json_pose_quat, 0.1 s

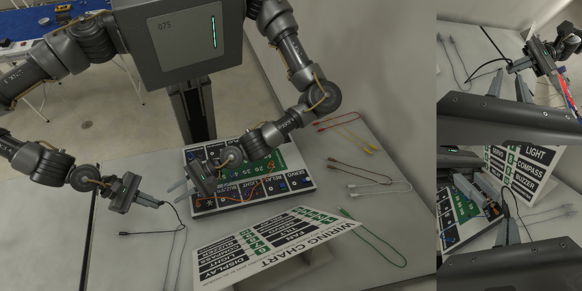R 457 -262 167, 40 65 -64, 85 -52 0, 2. L 461 -196 190, 8 -95 -31, -82 -24 52, 27. Base. Camera 774 -129 831, -55 15 -82, 36 93 -6
{"right": {"position": [0.457, -0.262, 0.167], "rotation": [0.206, -0.791, -0.443, -0.368], "gripper": 0.002}, "left": {"position": [0.461, -0.196, 0.190], "rotation": [0.506, 0.727, -0.355, 0.299], "gripper": 0.027}, "base": [0.000, 0.000, 0.000]}

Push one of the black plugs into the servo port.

{"right": {"gripper": 0.000}}
